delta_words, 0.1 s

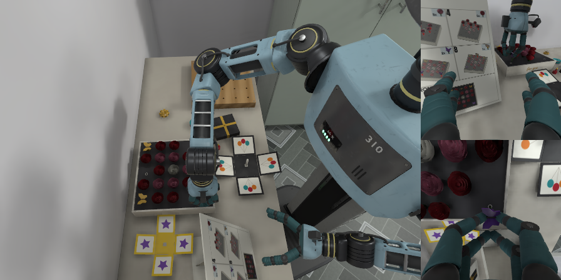R -25 777 271, 0 100 -7, 100 0 5, 9, tips 19 -12 130, 19 13 131, -19 5 130, -19 -6 130. L 161 757 153, -95 26 19, 20 0 98, 112, tips 19 66 131, 19 -66 131, -19 -66 131, -19 66 131. Base. Camera 1642, 0 85 53, 100 1 0

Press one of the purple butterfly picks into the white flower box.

R right 1 down 4 tipaway 0 close 9t500509497i500485494m500485492r500514493 L right 0t500500500i500500500m500500500 B500500500
